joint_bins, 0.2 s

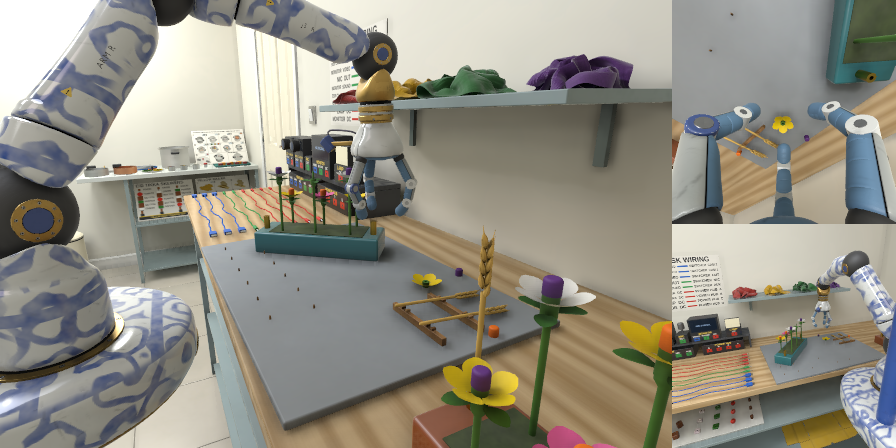R joints -30 31 -35 86 18 67 -25, 562 48 156, 3 0 -100, 96 29 3, 62, tips 0 -39 147, 34 19 147, -34 19 147. Torso joints 538. Base. Camera 222 -549 323, 38 88 -28, 92 -40 -3

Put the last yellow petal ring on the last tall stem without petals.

141 144 126 118 139 125 141 111 128 128 128 128 128 128 128 128 128 128 128 128 128
